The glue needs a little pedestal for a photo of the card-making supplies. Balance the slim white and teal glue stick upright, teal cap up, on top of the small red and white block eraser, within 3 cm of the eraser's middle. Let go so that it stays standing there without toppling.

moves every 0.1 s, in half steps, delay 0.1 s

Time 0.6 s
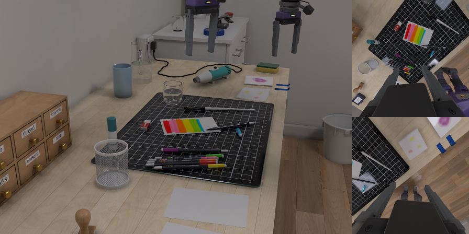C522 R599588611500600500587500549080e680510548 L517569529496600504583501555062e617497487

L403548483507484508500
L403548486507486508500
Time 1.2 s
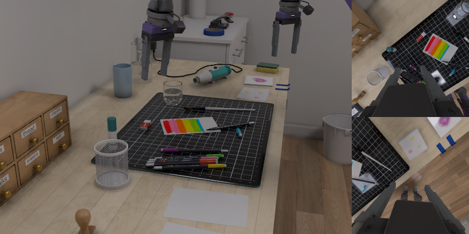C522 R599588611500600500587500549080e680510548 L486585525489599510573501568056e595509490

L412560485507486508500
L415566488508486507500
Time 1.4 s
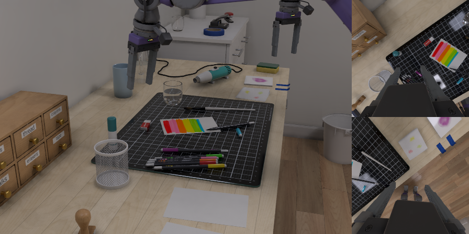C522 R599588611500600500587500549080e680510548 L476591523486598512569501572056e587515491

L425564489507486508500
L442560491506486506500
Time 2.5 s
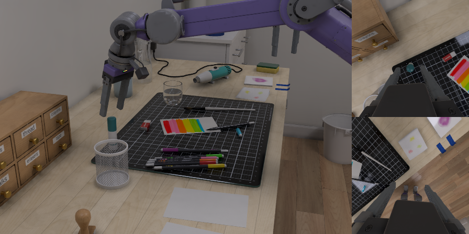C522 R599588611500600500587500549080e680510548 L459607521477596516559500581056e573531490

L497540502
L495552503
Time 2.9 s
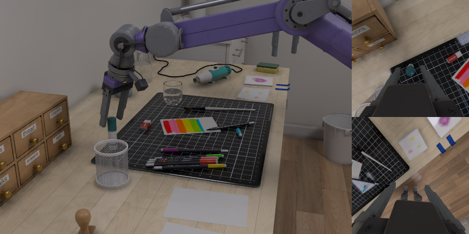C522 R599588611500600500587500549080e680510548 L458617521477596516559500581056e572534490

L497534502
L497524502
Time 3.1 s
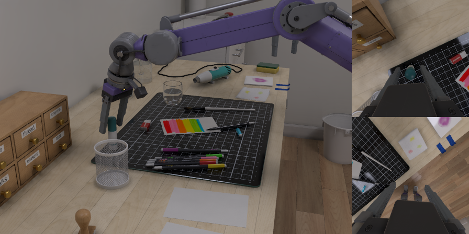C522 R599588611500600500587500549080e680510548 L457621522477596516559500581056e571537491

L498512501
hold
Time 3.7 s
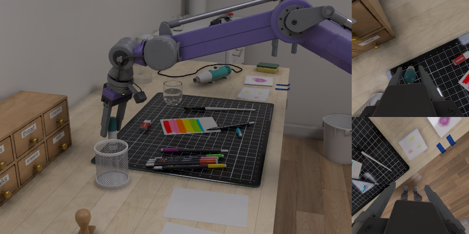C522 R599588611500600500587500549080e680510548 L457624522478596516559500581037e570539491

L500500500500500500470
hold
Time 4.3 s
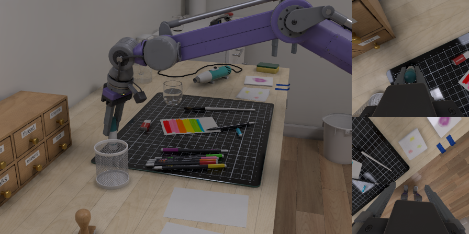C522 R599588611500600500587500549080e680510548 L457624522478596516559500581023e570538491

L500452500
L500442500
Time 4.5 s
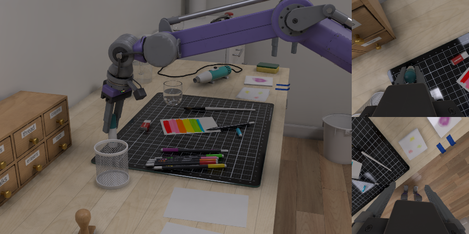C522 R599588611500600500587500549080e680510548 L457620522478596516559500581023e570537491

L500450500
L500466500
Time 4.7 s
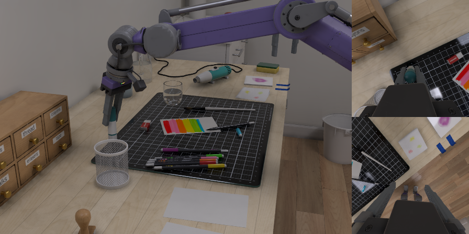C522 R599588611500600500587500549080e680510548 L457614522478596516559500581023e571536490

L500484500
hold
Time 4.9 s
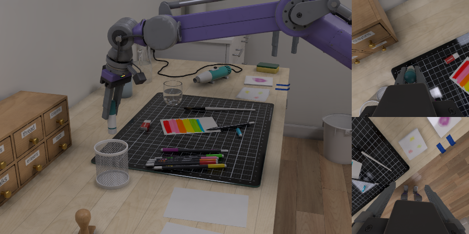C522 R599588611500600500587500549080e680510548 L457610522478596516559500581023e572535490

hold
L508498514
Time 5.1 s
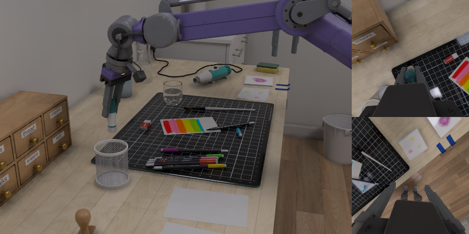C522 R599588611500600500587500549080e680510548 L457610522478596516559500581023e572534490

L517496534
L528494558
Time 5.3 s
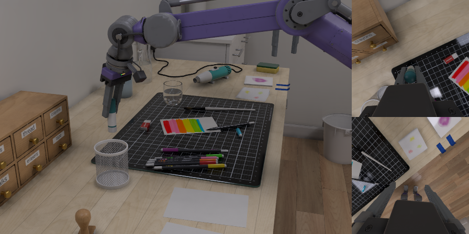C522 R599588611500600500587500549080e680510548 L457610523478596516559500581023e572534491

L538494575
L543496584
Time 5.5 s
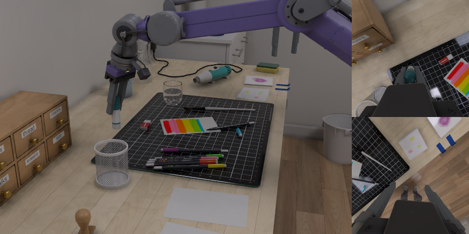C522 R599588611500600500587500549080e680510548 L460609529478596516559500581023e574532493

L544500590
L544508590
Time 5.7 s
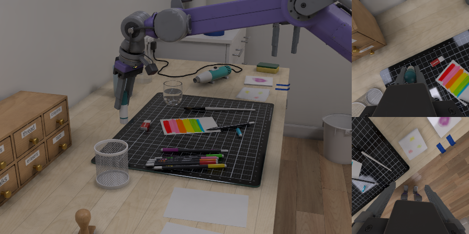C522 R599588611500600500587500549080e680510548 L465609537477596516559500581023e577530496

L544514586
L537516573
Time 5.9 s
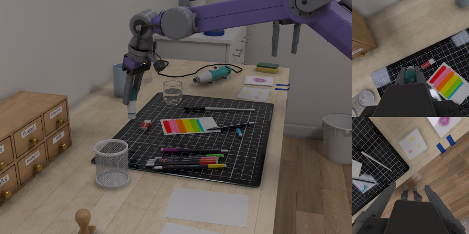C522 R599588611500600500587500549080e680510548 L470609547477596516559500581023e579529500

L529518559
L522516543
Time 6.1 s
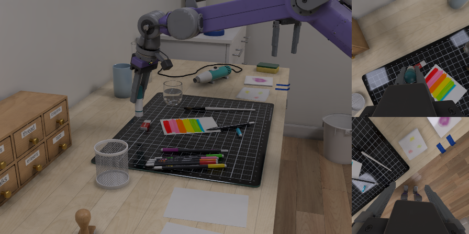C522 R599588611500600500587500549080e680510548 L474611555477596516559500581023e581528503

L514512529
L507506512
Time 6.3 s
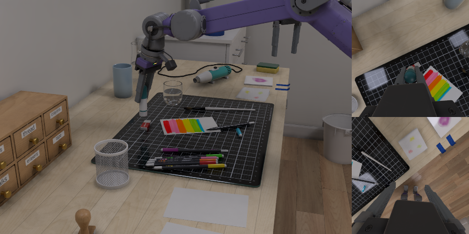C522 R599588611500600500587500549080e680510548 L477613560477596516559500581023e582529505

L502502503
hold
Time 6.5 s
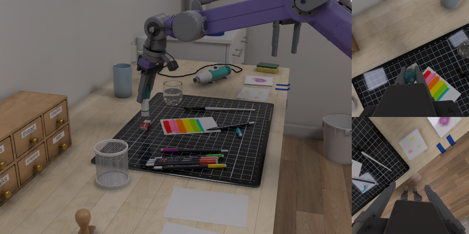C522 R599588611500600500587500549080e680510548 L478614562478596516559500581023e582529506

hold
L502508499
L502518499
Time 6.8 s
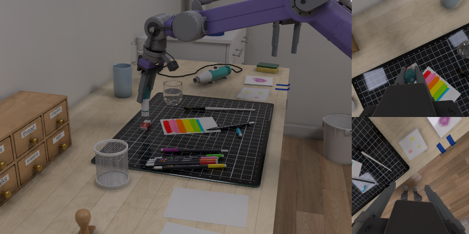C522 R599588611500600500587500549080e680510548 L478614562478596516559500581023e582529506

L501522497
L501520497
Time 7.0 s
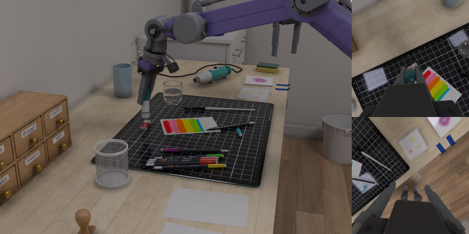C522 R599588611500600500587500549080e680510548 L478616562477596516559500581023e582530506

L500518500
L500514500
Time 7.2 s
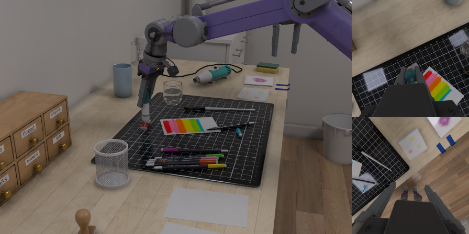C522 R599588611500600500587500549080e680510548 L478618561478596516559500581023e581530506

L500512500
L500510500
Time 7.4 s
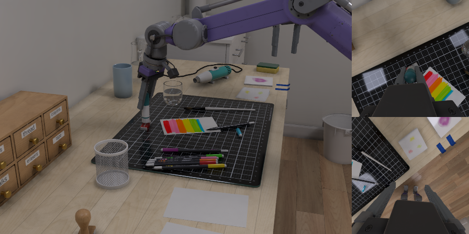C522 R599588611500600500587500549080e680510548 L478620561478596516559500581023e581531506

hold
hold
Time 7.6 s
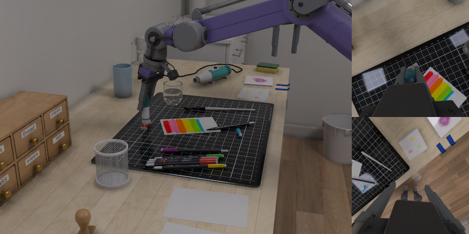C522 R599588611500600500587500549080e680510548 L478621561478596516559500581023e581531506

L500502500500500500533
hold
hold
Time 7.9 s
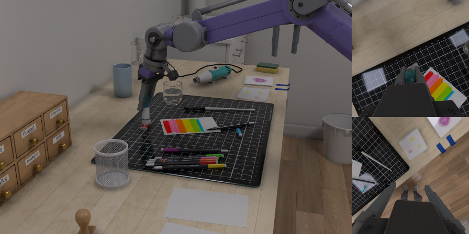C522 R599588611500600500587500549080e680510548 L478621561478596516559500581023e581531506

hold
hold
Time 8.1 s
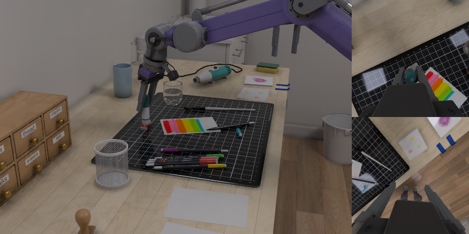C522 R599588611500600500587500549080e680510548 L478621561477596516559500581039e581531506

hold
L500496500
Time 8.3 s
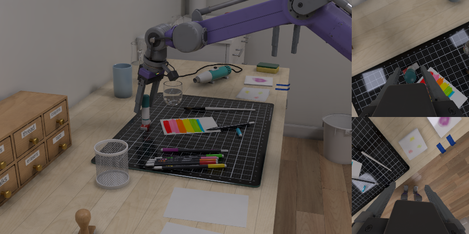C522 R599588611500600500587500549080e680510548 L478621561478596516559500581056e581531506

L503486498
L507470496
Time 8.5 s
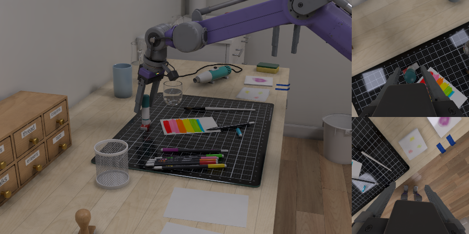C522 R599588611500600500587500549080e680510548 L478621561478596516559500581056e581531506

L509450492
L513434490
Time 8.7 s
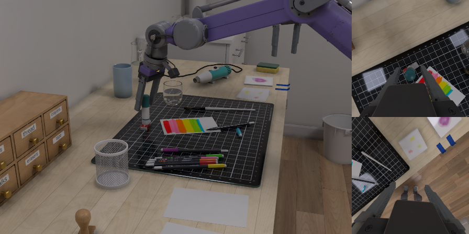C522 R599588611500600500587500549080e680510548 L479618561478596516559500581056e582529506

L516420488
L518412487
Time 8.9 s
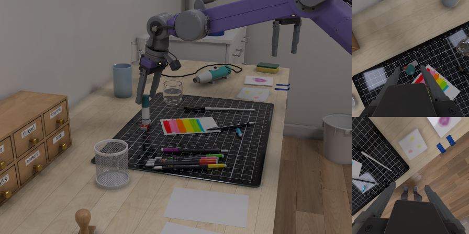C522 R599588611500600500587500549080e680510548 L480611560478596516559500581056e584526505

L516418488
L513430490
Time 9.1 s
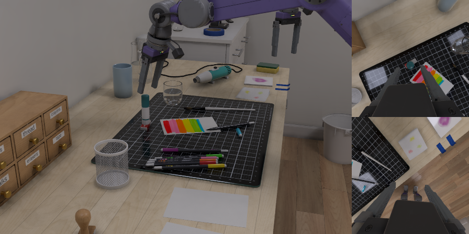C522 R599588611500600500587500549080e680510548 L482602559478596516559500581056e587521503

L509450492
L506468494
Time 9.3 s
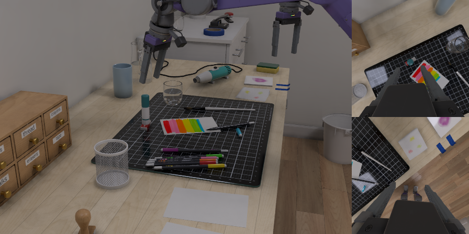C522 R599588611500600500587500549080e680510548 L483594558478596516559500581056e590518502

L503486498
hold
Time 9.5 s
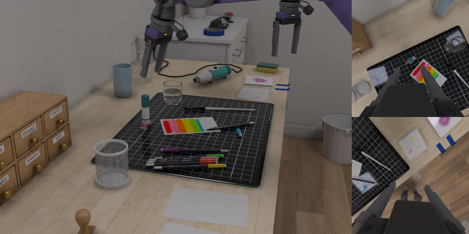C522 R599588611500600500587500549080e680510548 L484590557478596516559500581056e591517501

hold
L498500501
hold
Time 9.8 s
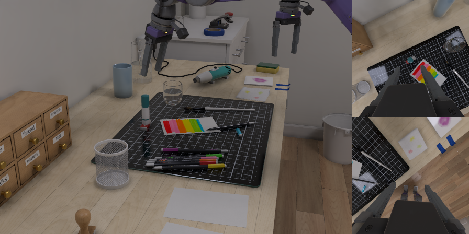C522 R599588611500600500587500549080e680510548 L484590557478596516559500581056e591516501

L500500500
hold
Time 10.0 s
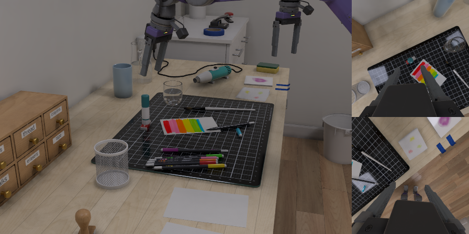C522 R599588611500600500587500549080e680510548 L484589557478596516559500581056e591517501

hold
hold
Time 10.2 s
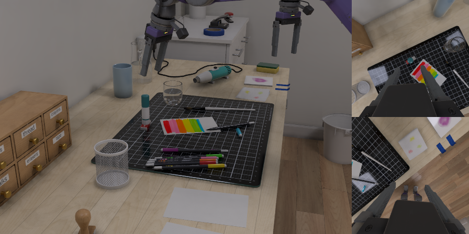C522 R599588611500600500587500549080e680510548 L484589557478596516559500581056e591516501

hold
hold
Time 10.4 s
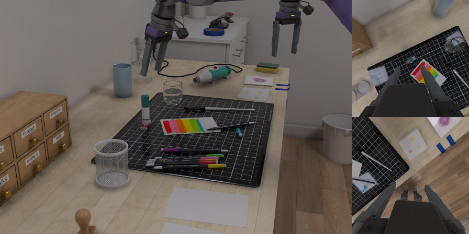C522 R599588611500600500587500549080e680510548 L484589557478596516559500581056e591516501

hold
hold
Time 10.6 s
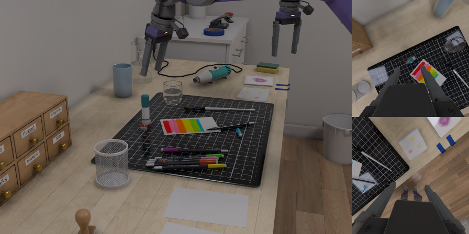C522 R599588611500600500587500549080e680510548 L484589557478596516559500581056e591516501

done
